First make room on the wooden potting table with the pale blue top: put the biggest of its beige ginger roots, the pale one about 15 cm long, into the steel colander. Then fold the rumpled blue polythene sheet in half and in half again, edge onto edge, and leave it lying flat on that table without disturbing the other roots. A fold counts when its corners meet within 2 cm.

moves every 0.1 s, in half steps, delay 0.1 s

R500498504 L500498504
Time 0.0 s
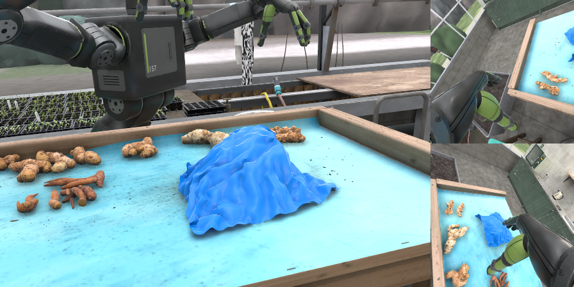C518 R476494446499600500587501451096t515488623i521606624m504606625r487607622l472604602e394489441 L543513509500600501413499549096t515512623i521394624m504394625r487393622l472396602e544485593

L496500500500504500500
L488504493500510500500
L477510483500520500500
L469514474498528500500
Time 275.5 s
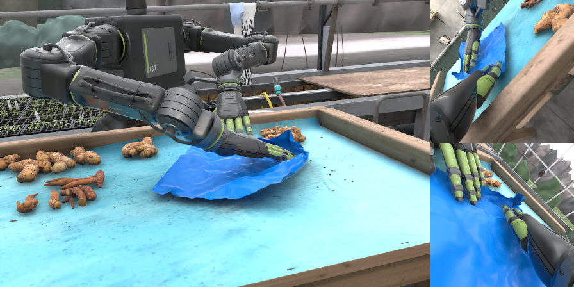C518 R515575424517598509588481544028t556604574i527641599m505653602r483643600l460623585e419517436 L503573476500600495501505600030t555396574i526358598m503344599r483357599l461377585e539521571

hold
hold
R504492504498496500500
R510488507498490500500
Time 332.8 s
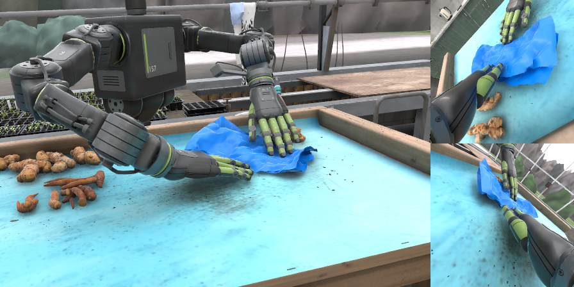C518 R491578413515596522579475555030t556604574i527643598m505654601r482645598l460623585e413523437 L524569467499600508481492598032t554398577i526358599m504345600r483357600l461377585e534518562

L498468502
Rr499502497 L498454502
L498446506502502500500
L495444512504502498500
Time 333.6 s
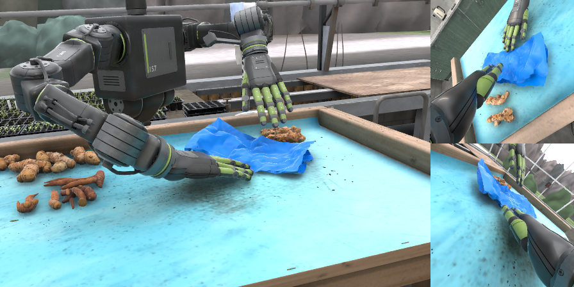C518 R491578413515596522579474555030t556604574i527642598m505655600r482645597l460623585e413524437 L521550472503598518485483597031t554398577i526358599m504346602r483357600l461377585e534505562

L465456556521512489500
L460474560519512489500
Rr499502497 L461492558519512491500
L463508548514510493500
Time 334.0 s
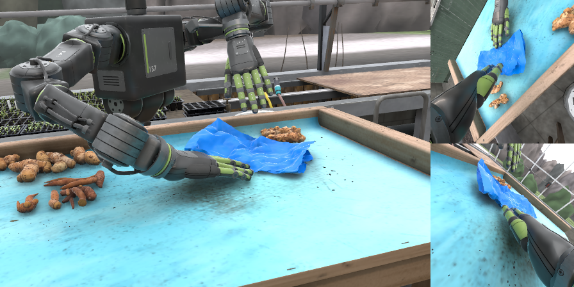C518 R491578413515596522579475555030t556604574i527642598m505655600r483645597l460623585e413524437 L513543484513594531491470595031t554398577i526358599m504346602r483357600l461377585e533495564

Rr498502497 L472526532510506497500
L483540519
L489544509502502500500
Rr499502497 L492540508
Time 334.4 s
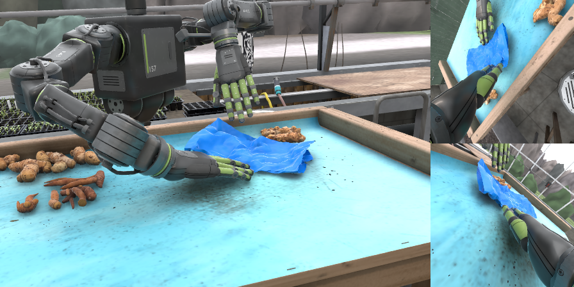C518 R491578413515596522579475555030t556604574i527642598m505655600r482646597l460623585e413524437 L508549490517592537494464593031t554398577i526358599m504346602r483357600l461377585e534496564

L494538508
L494536508
Rr500502497 L494532508
L494528506
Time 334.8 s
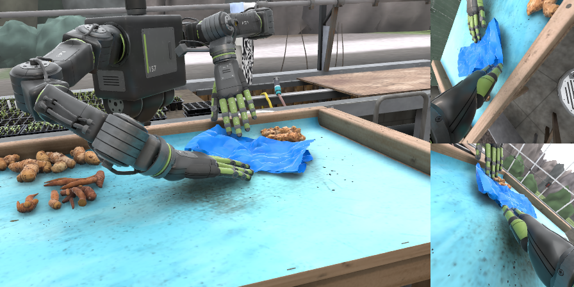C518 R491578413515596522579475555030t556604574i527642598m505655600r482646597l460623585e413524437 L507558491517591537495464593031t554398577i526358599m504346602r483357600l461377585e535501564

L496524506
L498520506
L500512504
hold
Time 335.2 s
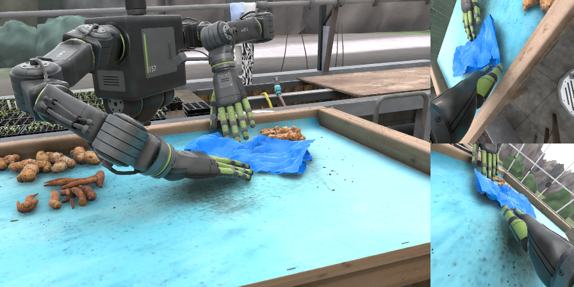C518 R491578413515596522579475555030t556604574i527642598m505655600r483646597l460623585e413524437 L506562492517592536495464593031t554398577i526358599m504346601r483357600l461377585e535504564

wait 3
Rr499502497
L500502504
L500502504504500496500
L500502502505502490500
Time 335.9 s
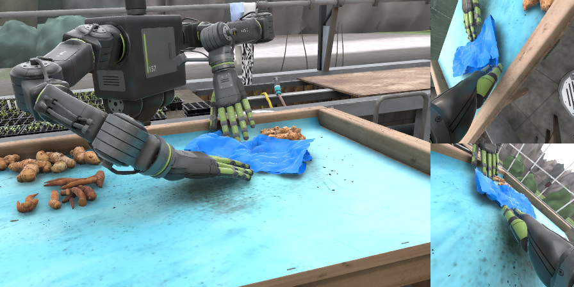C518 R491578413515596522579475555030t556604574i527642598m505655600r482646597l460623585e413524437 L506562492517592535495465594031t554398577i526358599m503345601r483357600l461377585e535504564

R500494504 L498502502505504488500
R500484504 L498502502505506486500e489506485
R500468502 L500500502503504490500
R498454502 L500500504
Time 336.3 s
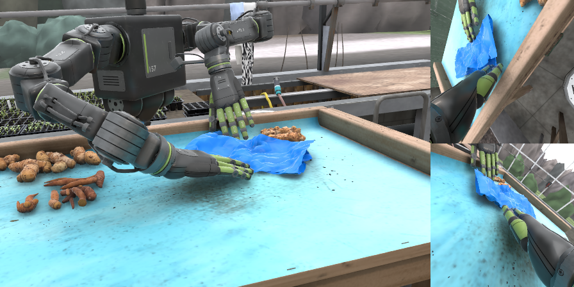C518 R491577413515596522580475555029t556604574i527642599m505654601r482645597l460623585e413523437 L506563491525590535494465594031t554398577i526358599m503345601r483357600l461377585e534504562

R496446508498498502500r500502497
R491446515494496502500
R478450529488492503500
R463454544482486507500r500502497
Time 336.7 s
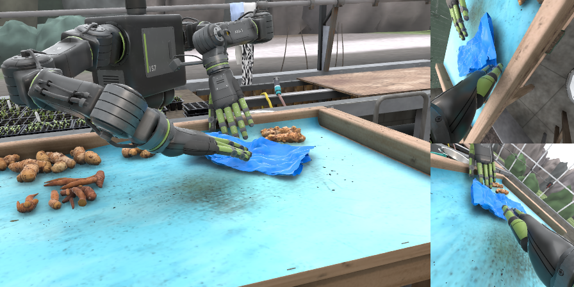C518 R490567414513597520579477557029t556604574i526641599m505654602r482645598l460623585e410519436 L507563491527590535494465594031t554398577i526358599m503345601r483357600l461377585e534504562

R457462554478482507500
R456472560476478507500
R460486560478478505500r500502497
R467500558480480503500
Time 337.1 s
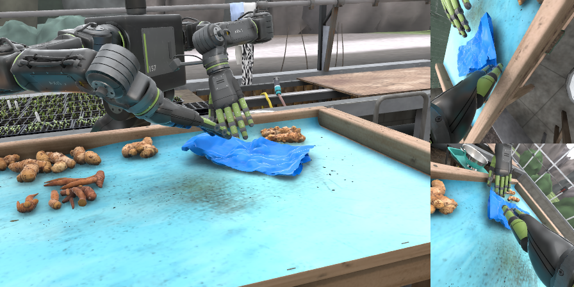C518 R481560424507600505572491569029t556604574i526641599m505654602r482644599l460623585e397514438 L506563492527590535494465594031t554398577i526358599m503345601r483357600l461377585e534504562

R475518545486486501500
R486534527492492502500r500502497
R493540514
R498534508
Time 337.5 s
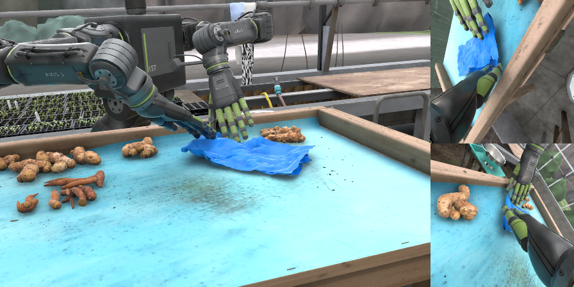C518 R475563432506600494564500577029t556604574i527641599m505654602r483643600l460623585e390512440 L507563492527590535494465594031t554398577i526358598m503345601r483357600l461377585e534504562

R498526506r500502497
R498520506
R498512506
R500504504r500502497
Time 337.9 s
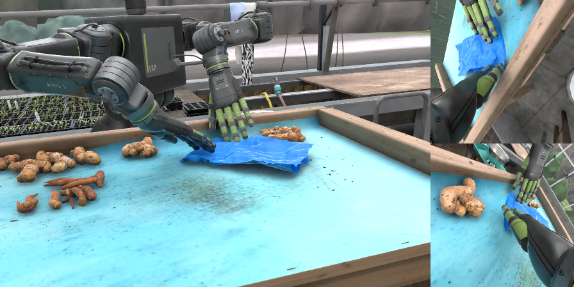C518 R475570433506600495564500577029t556604574i527641599m505654602r483642601l460623585e389513440 L507563492527590535494465594031t554398577i526358599m503345601r483357600l461377585e534504562

hold
hold
Rr500503497
hold
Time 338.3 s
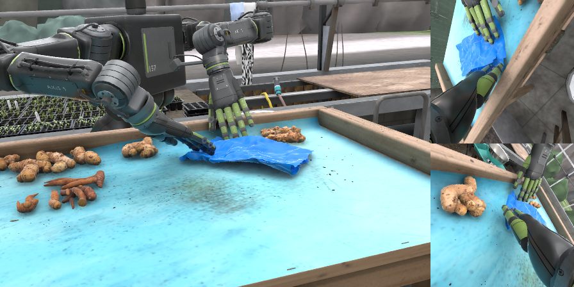C518 R475571434506600495564500577029t556604574i527641599m504654602r483642602l460623585e389513441 L507563492527590535494465594031t554398577i526358599m503345601r483357600l461377585e534504562

hold
Rr499502497
Rr499502497
hold
Rr500502497
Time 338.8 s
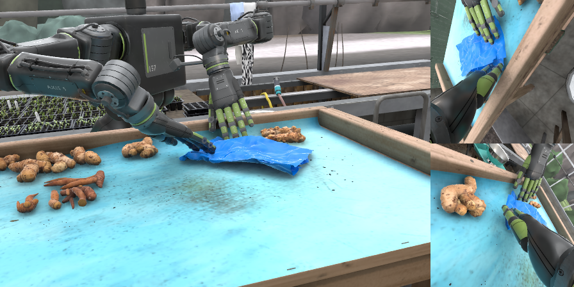C518 R475571434506600495564500577029t556604574i527641599m504654602r483643600l460623585e389513441 L507563492527590535494465594031t554398577i526358599m503345601r483357600l461377585e534504562

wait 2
R502498504r500502497
R503496510500502500500
R505496516500504500500
R505496518500506500500r500502497
R507498518500508500500
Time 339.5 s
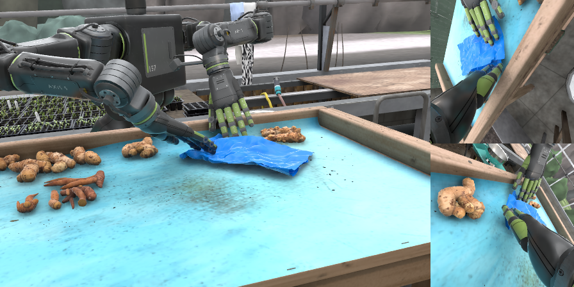C518 R476571435506600495565500576028t556604574i527641599m504654602r483642602l460623585e389513441 L507563492527590535494465594031t554398577i526358599m503345601r483357600l461377585e534504562

R507498518498508500500
R507498518498506500500r500503497
R507496516500504500500
R505496510
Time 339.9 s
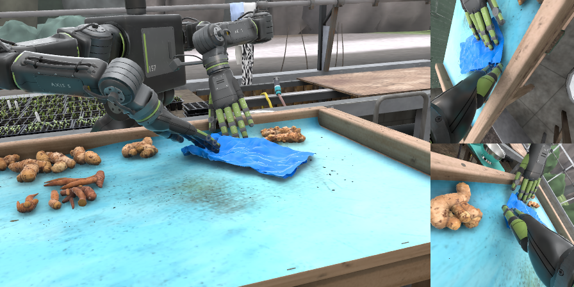C518 R477571439506600494569500573028t556604574i527641599m504654602r483642602l460623585e388513441 L507563492527590535494465594031t554398577i526358599m503345601r483357600l461377585e534504562

R502498506500502500500r499502497
Rr499502497
hold
Rr500502497
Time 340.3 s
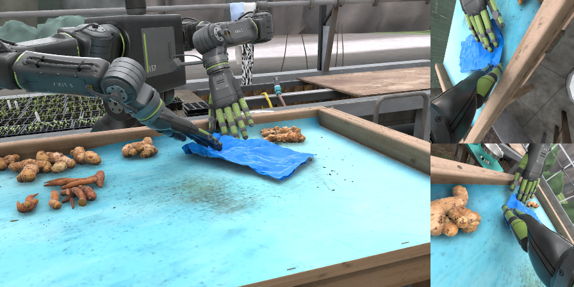C518 R478570440506600494570500571028t556604574i527641599m504654602r483643600l460623585e388513441 L507563492527590535494465594031t554398577i526358599m503345601r483357600l461377585e534504562

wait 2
R502496506r500502497
R503498510500502500500
R505502512502502500500
R503508510504502500500r500503497
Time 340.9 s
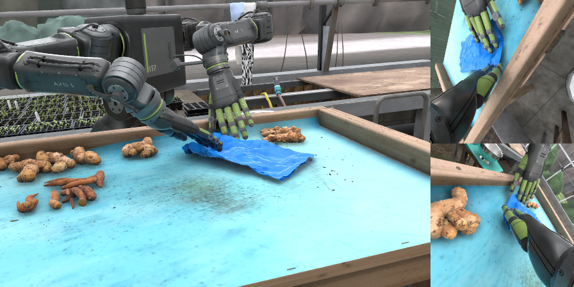C518 R478571441506600495571500571028t556604574i527641599m504654602r483642602l460623585e388513441 L507563492527590535494465594031t554398577i526358599m503345601r483357600l461377585e534504562

R502510506506502498500
R500508504506500500500
R500504502r500502497
R500502502r500502497
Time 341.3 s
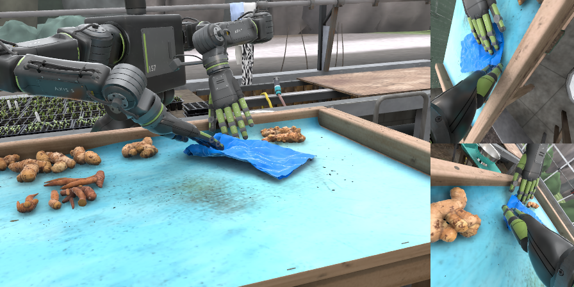C518 R479572442506600499571496570029t556604574i527642599m504654601r483644599l460623585e389513441 L507563492527590535494465594031t554398577i526358599m503345601r483357600l461377585e534504562

L500494506
L502486508
Rr500502497 L502476508
L502470508
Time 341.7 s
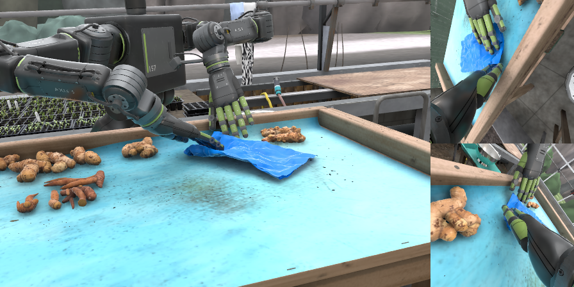C518 R479573441506600499571496570029t556604574i527642599m504655601r483643600l460623585e389513441 L507561492527589536494465593031t554398577i526358599m504346602r483357600l461377585e534504563

L502462508
L504454508
L502460508
L502470506
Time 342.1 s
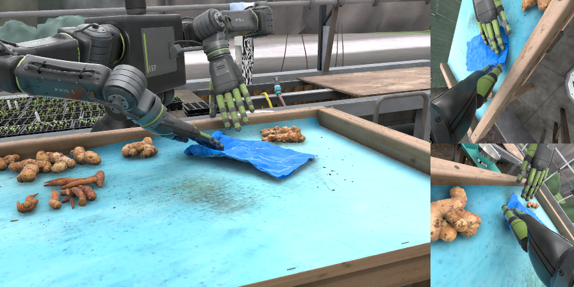C518 R479572442506600499571496570029t556604574i527642599m504655601r483643600l460623585e389513441 L507553494527589536494464593031t554398577i526358599m504346602r483357600l461377585e534500564

L500484504
Rr499502497 L500494504
hold
hold
L496496502504496498500
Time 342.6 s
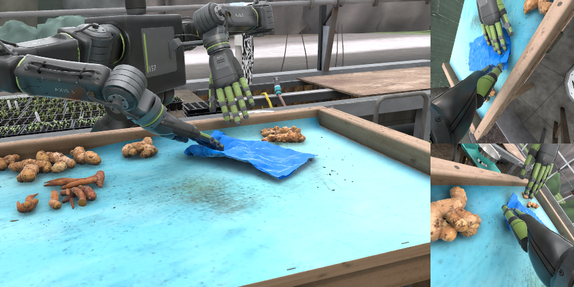C518 R479573442506600499571496570029t556604574i527642599m504655601r483643601l460623585e389513441 L507550494527589536494464593031t554398577i526358599m504346602r483357600l461377585e535498564

L490494503510492495500
L480492503517488491500
L476492503521484489500
L476498503521484489500
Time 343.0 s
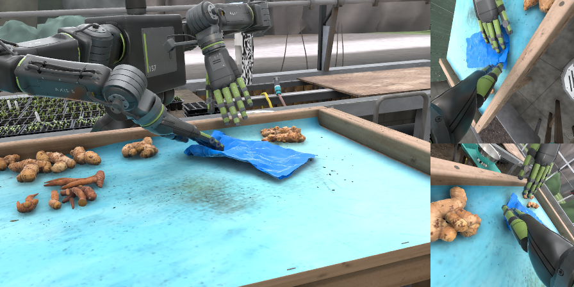C518 R479572442506600499571496570029t556604574i527642599m504655601r483643601l460623585e389513441 L505549494528584546486456589031t554398577i526358599m504346602r483357600l461377585e531496560

L480506503517488491500
L488518501508494494500
L496528502
L498530502500500500500
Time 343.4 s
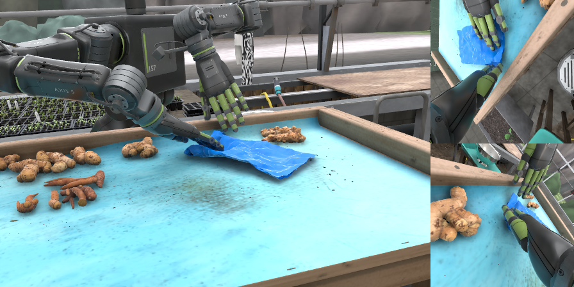C518 R479573442506600499571496570029t556604574i527642598m504655600r483643601l460623585e389513441 L501552495528578556477448583031t554398577i526358599m504346602r483357600l461377585e524496553

L498526502
L498522502
L498516502e496506496
L498508504e496498498
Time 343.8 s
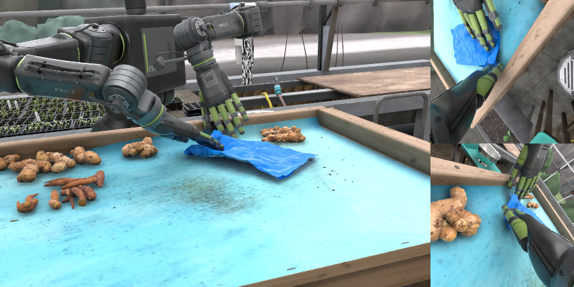C518 R479573442506600499571496570029t556604574i527642598m504655600r483642601l460623585e389513441 L501557494528577557477448582031t554398577i526358599m504346602r483357600l461377585e524499552

L500504504
hold
Li503501501
Li504501501
Li505501501
R498496502498500502500
